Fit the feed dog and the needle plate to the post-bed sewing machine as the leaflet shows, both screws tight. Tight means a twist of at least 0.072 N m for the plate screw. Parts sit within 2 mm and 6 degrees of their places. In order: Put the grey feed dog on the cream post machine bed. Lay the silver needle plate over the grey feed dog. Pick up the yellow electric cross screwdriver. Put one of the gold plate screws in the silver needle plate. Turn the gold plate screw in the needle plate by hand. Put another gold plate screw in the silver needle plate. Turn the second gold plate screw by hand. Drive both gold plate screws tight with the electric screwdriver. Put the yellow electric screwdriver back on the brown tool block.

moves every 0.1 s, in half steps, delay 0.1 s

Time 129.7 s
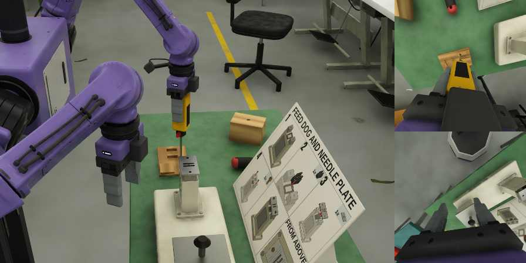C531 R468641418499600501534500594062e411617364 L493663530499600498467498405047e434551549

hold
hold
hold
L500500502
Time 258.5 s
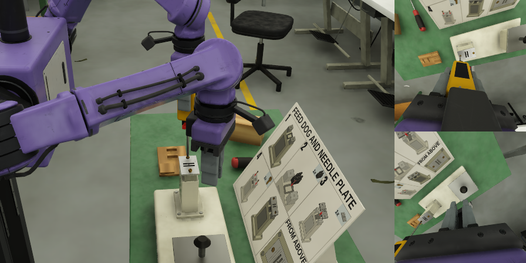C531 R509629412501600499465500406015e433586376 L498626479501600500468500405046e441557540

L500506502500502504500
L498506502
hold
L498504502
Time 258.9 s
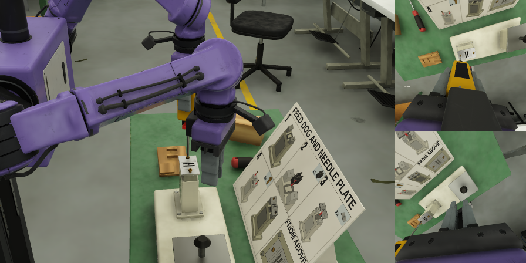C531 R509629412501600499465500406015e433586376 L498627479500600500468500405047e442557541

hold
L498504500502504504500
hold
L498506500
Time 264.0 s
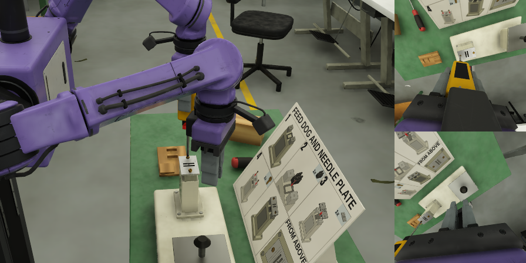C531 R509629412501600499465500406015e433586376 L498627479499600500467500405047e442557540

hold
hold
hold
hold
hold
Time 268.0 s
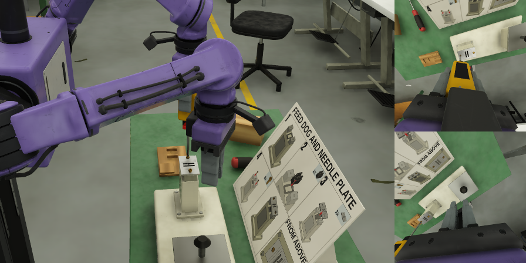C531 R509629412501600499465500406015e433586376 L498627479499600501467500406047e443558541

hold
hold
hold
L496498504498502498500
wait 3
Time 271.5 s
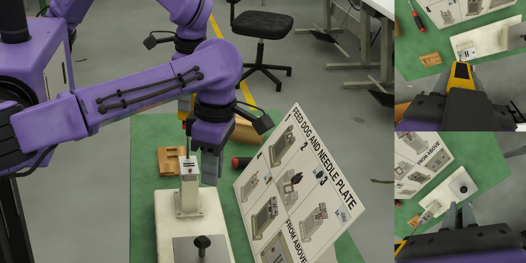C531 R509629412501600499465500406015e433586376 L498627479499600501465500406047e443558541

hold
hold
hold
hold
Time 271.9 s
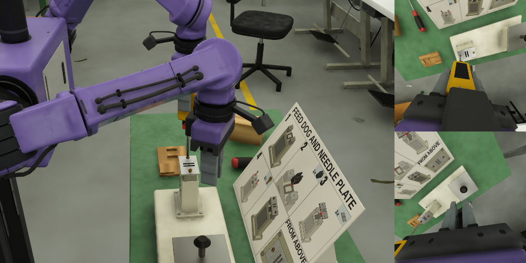C531 R508629412501600499465500406015e434586376 L498627479499600501467500406047e443558541

hold
hold
hold
hold
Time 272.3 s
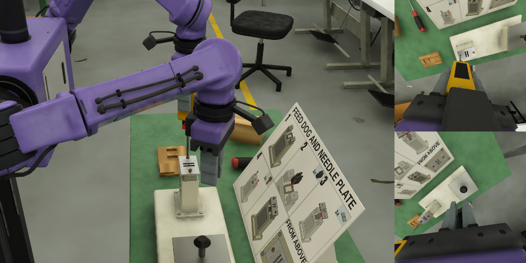C531 R508629412501600499465500406015e433586376 L498627479499600501466500406047e443558541

L498508502500500500500
hold
hold
R502500500
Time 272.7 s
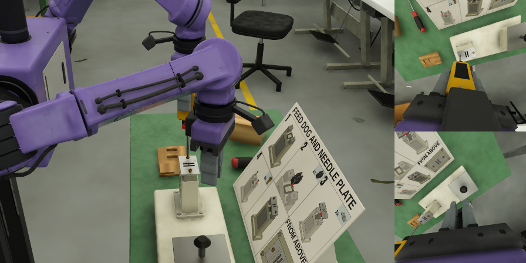C531 R508629412501600499465500406015e433586376 L498627479500600500466500406047e443558541

hold
hold
hold
L500506502
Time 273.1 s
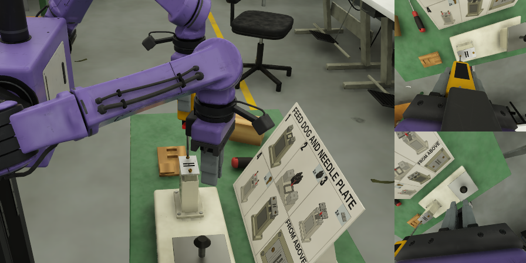C531 R508629412501600499465500406015e434586376 L498627479500600500466500406047e443558541

L500500502
L500494502
L500488500
L498482502
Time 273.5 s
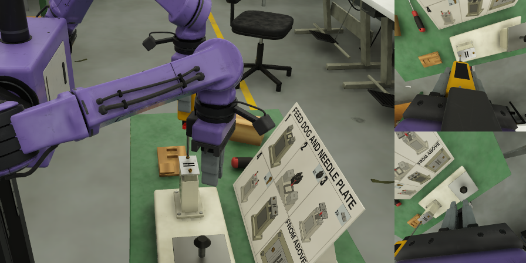C531 R509629412501600499465500406015e434586376 L498627479500600500466500406047e443558541

L498478502
L498480502
hold
hold
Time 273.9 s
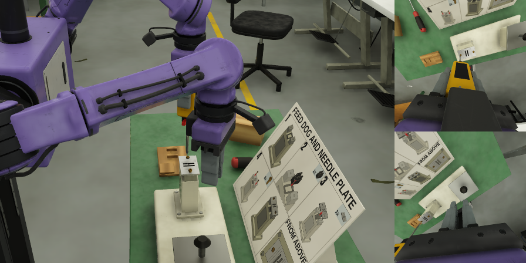C531 R509629412501600499465500406015e434586376 L498624479499600501465500406047e442557541

hold
L500498500
hold
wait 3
Le521508521
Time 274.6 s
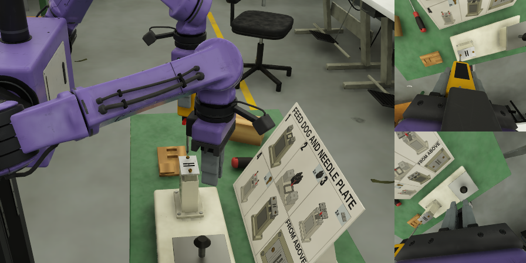C531 R509629412501600499465500406015e434586376 L498624479499600501466500406047e442557541

L498498500e542518538
Le559532551
Le565542554
Le567550552
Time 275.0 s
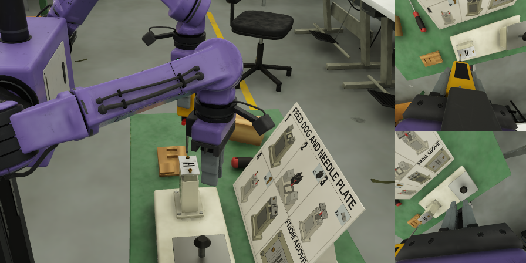C531 R509629412501600499465500406015e433586376 L498625479499600501465501406047e450561547

L502496498e556546539
L500494492
L503492484498500500500
L501490474
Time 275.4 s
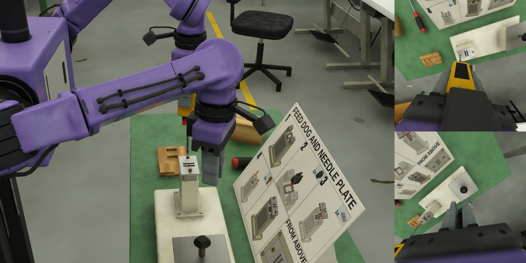C531 R509629412501600499465500406015e434586376 L498624478499600501466500406047e456567551

L502490466
L504490460
L506494456e506520460
L506498456
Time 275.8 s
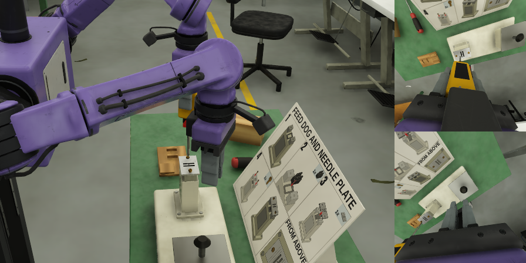C531 R509629412501600499465500406015e434586376 L499623473499600500465500406047e457568545

L504502458
L502502462
L502504468
L501502476
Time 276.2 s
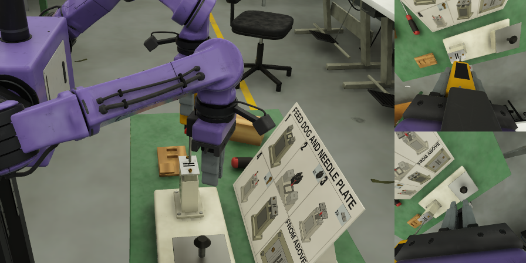C531 R509629412501600499465500406015e434586376 L500623467499600500465500406047e457572539

L501502484
hold
hold
L498498500
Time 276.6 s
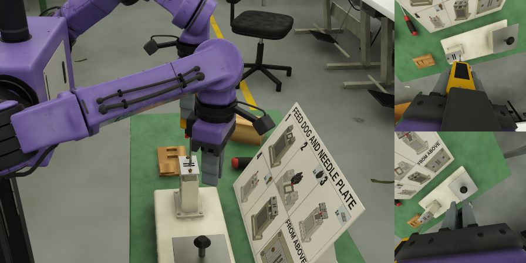C531 R509629412501600499465500406015e434586376 L500624464499600500465500406047e457572537

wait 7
L498498502
hold
hold
hold
L500498502
hold
hold
L500498502
hold
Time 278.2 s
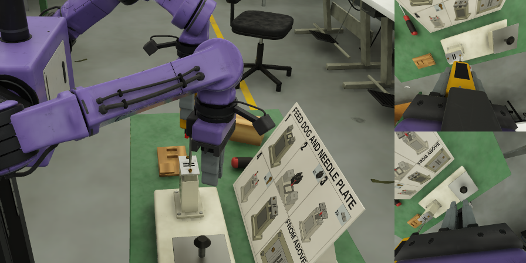C531 R509629412501600499465500406015e434586376 L500624465499600500465500406047e457572537

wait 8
L500496500
L500494500
hold
hold
L498496502
hold
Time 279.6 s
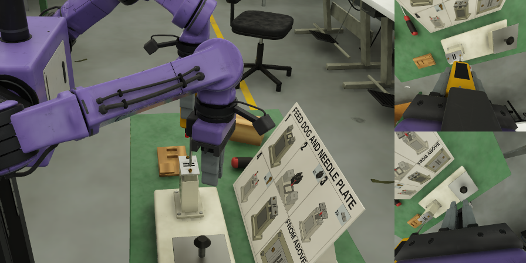C531 R509629412501600499465500406015e434586376 L500624465499600500465500406047e457572537

hold
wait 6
L500500500
L500502500
hold
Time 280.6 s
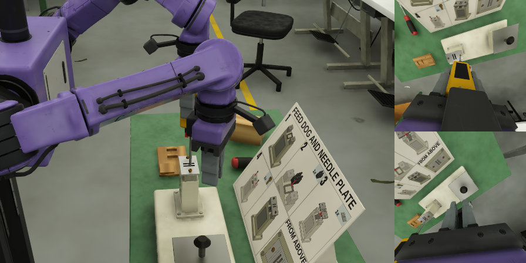C531 R509629412501600499465500406015e434586376 L500624465499600500465500406047e457572537

L498504500
hold
L498504502
hold
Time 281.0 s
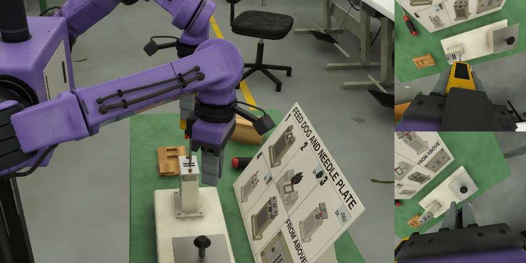C531 R509629412501600499465500406015e434586376 L500625465499600500465500406047e457572537

L500502502
L500502500
L500504500
hold
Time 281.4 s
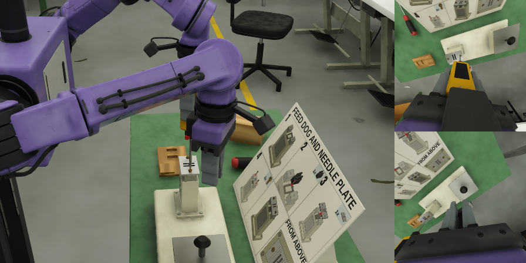C531 R509629412501600499465500406015e434586376 L500626465499600500465500406047e458572538

L498504500
hold
L498502502
L498502502
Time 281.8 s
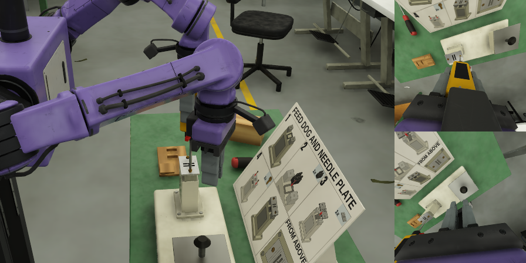C531 R509629412501600499465500406015e434586376 L500626465499600500465500406047e458573538

L500502500
L500502500
hold
hold
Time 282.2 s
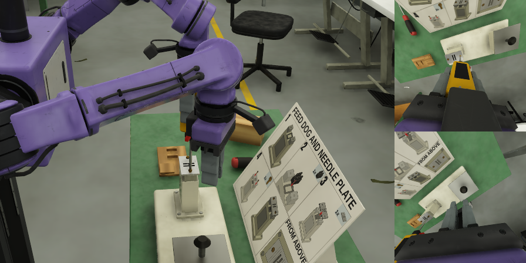C531 R509629412501600499465500406015e434586376 L500626465499600500465500406047e458573538

L500498500
hold
hold
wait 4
L500500500
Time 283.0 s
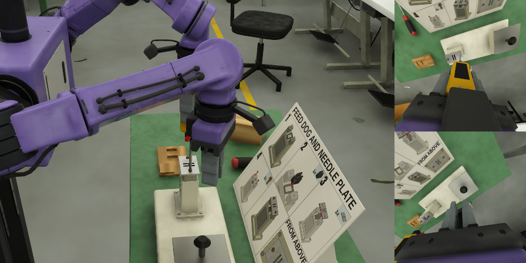C531 R509629412501600499465500406015e434586376 L500626465499600500465500406047e458573537

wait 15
L500496502
L500494502
L500492502
hold
L498490502
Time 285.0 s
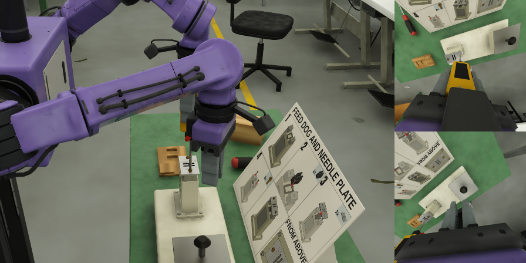C531 R509629412501600499465500406015e434586376 L500626465499600500465500406047e458572538

hold
hold
hold
L500498500
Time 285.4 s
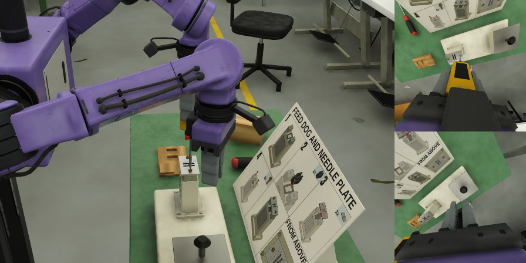C531 R509629412501600499465500406015e434586376 L500625465499600500465500406047e457572538

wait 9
L498498500
hold
hold
hold
hold
hold
hold
hold
L496496500500500498500
hold
L498496500
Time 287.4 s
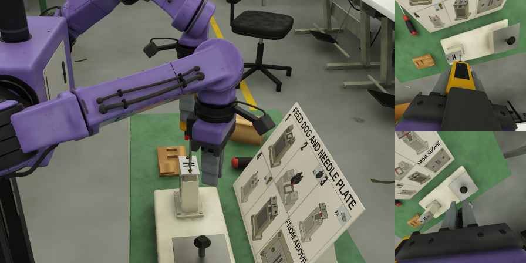C531 R509629412501600499465500406015e434586376 L500625465500600500465500406047e457572538

hold
hold
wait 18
L498500500
L498502500
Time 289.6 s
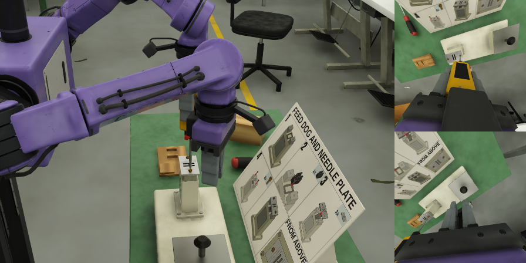C531 R509629412501600499465500406015e434586376 L500625465500600500465500406047e457572538

hold
L500502502
L500502502
L500504502
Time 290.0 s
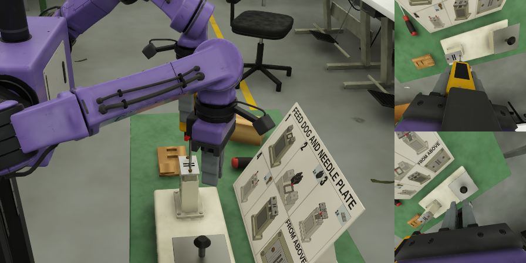C531 R509629412501600499465500406015e434586376 L500626465500600500465500406047e457572538

hold
L500504500
hold
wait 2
L500498500
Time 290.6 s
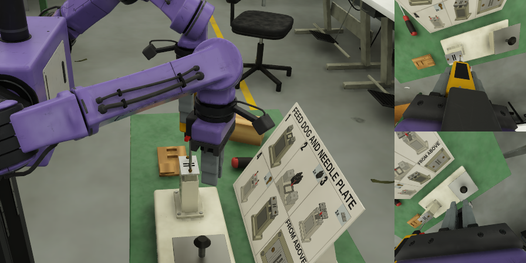C531 R509629412501600499465500406015e434586376 L500626465500600500465500406047e457572538

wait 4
L500500500
L500502500
L500504500
L500506500
hold
